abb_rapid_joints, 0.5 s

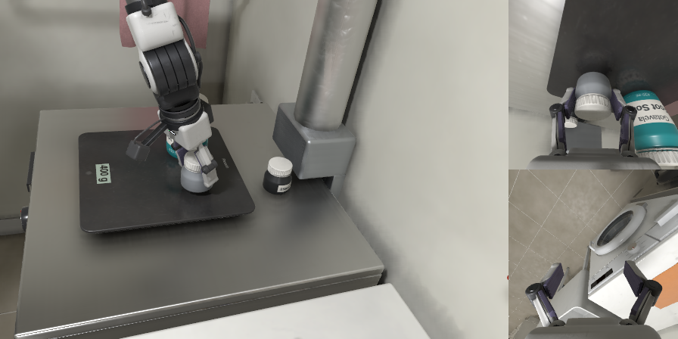R joints 117 0 68 0 -49 0, 680 -247 149, 0 0 -100, 0 100 0, 96. L joints 121 32 93 -73 -28 109, 560 516 70, 10 29 -95, -95 32 -1, 59. Torso joints 745. Camera 871 -25 528, -29 76 -58, 89 44 14
T_ROB_R: MoveAbsJ [117.1,0.0,67.8,0.0,-49.2,0.0], vmax, fine, tool0;
T_ROB_R: g_MoveTo 96.0;
T_ROB_L: MoveAbsJ [120.8,31.5,93.0,-72.8,-28.2,108.6], vmax, fine, tool0;
T_ROB_L: g_MoveTo 58.8;
Set_torso [744.7];

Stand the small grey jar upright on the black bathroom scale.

T_ROB_R: MoveAbsJ [117.2,0.0,67.9,-0.1,-49.1,0.0], vmax, fine, tool0;
T_ROB_L: MoveAbsJ [119.4,31.9,93.0,-75.1,-27.6,111.4], vmax, fine, tool0;
T_ROB_L: g_MoveTo 44.0;
